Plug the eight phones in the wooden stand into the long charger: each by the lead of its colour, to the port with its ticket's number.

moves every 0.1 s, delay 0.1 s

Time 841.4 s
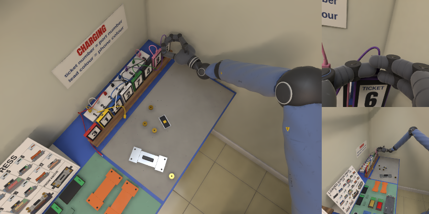C569 R508720425435509575575490566000t500490658i515499658m485515664e588616304

R500504499499499500500
R501504499499497500500
hold
hold
hold
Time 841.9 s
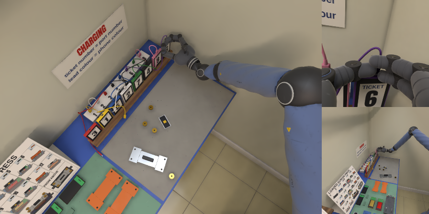C569 R508721425435509575574490566000t500490657i515499657m485515664e588616304

hold
hold
hold
hold
hold
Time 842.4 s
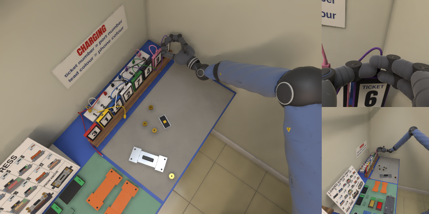C569 R508721425435509575574490566000t500491657i515499657m485515664e588616304

hold
hold
hold
hold
hold
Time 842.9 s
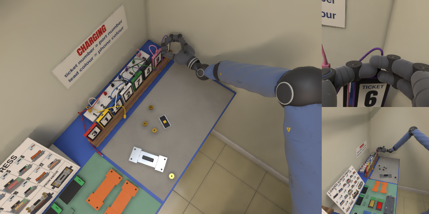C569 R508721425435509575574490566000t500491657i515500657m485515664e588616304

hold
R500503499500503500500
R500503499500507500500
R500504499499508500500
R500504498499508500500
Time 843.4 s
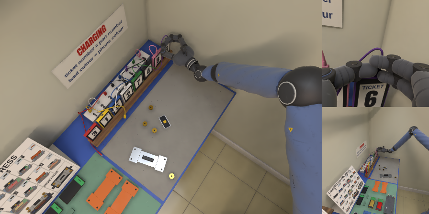C569 R508721425440509580579489560000t500492656i515500657m485515664e589615303

R500505498
R501506499
R501506499
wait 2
R500505499t500509495i500494497m500484491
R501503499t500501498i500504500m500492493
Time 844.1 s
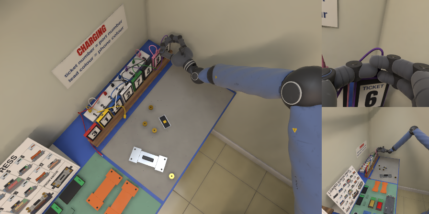C569 R508721425444509582582490557000t500492656i515500657m485515664e590615303

R501502499t500492502i500514503m500500496
R501500498t500489503i500515503m500503497
Rt500489503m500504497
Rt500492502i500507501
R501499498i500504500
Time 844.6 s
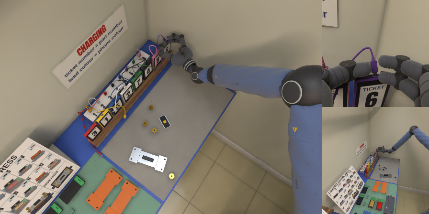C569 R508721425444509582582490557014t500480659i515515660m485518660e590614303

hold
Rm500501499
hold
Rt500501500
hold
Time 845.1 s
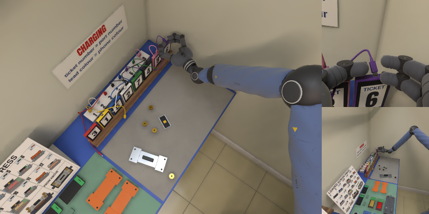C569 R508721425444509582582490557018t500478659i515518660m485519659e590614303

R501498499t500500499i500502500m500501500
R502496498498500497500m500501501
R503493497494500493500t500500499e507488495
R503488495490499489500t500501500
R504484494487498485500
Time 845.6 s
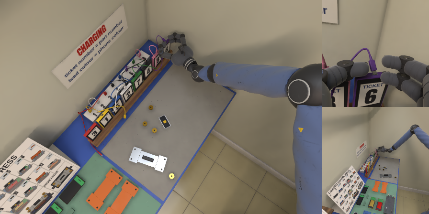C569 R508719424444521581580487558019t500478658i515520660m485520660e592606300

R503485496485495482500m500499500
R501489500483493481500
R498492504482490480500
R497494505482487481500
R497493505483485482500
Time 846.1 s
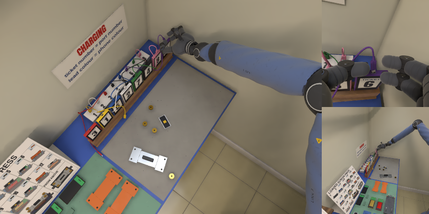C569 R508716424447560560564481574018t500479659i515520660m485519660e587594291

R497494504483485484500
R497496503483486486500
R497497503485488488500
R498501503489492491500
R497503502493495493500
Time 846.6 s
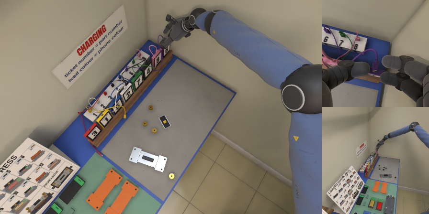C569 R506716426455584529542491590018t500479659i515520660m485519660e580603296

R498503501496498496500
R499501500498499498500
R501499500
R501498500500500500500m500501501
hold
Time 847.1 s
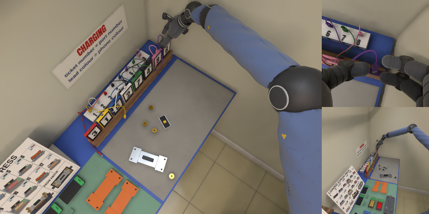C569 R505717427458587525540493591017t500479659i515520660m485519660e578607298

hold
R502499499503501504500
R502499499506502508500m500501500
R502500499508502512500
R502502499509502514500
R501504500508502511500m500501500
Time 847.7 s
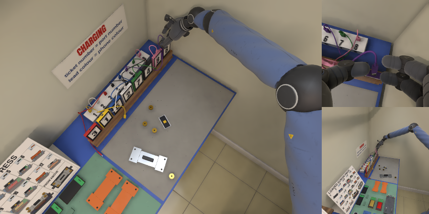C569 R505717427448579534543490590018t500479659i515520660m485519660e585604297

R498503501505501507500
R498502501503500504500
R499501499501500503500
R500500499
hold
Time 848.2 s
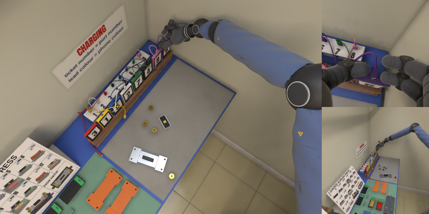C569 R504719428442571540546488588018t500479659i515520660m485520660e587605298

R501498499m500499500
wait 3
Rt500505500i500495500m500495500
hold
Ri500495500m500495500
Rt500503500i500495500m500495500
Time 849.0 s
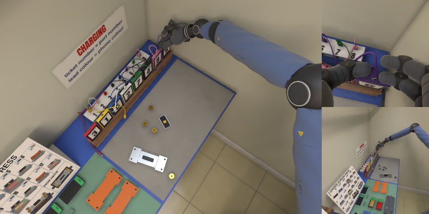C569 R504719428441571540546488588010t500483659i515516660m485515660e587605298

Rt500503500i500495500m500495500
Rt500504500i500495500m500495500
Rt500499500i500495500m500500499
Rt500501499i500499499m500497498
Rt500503498i500498498m500495497
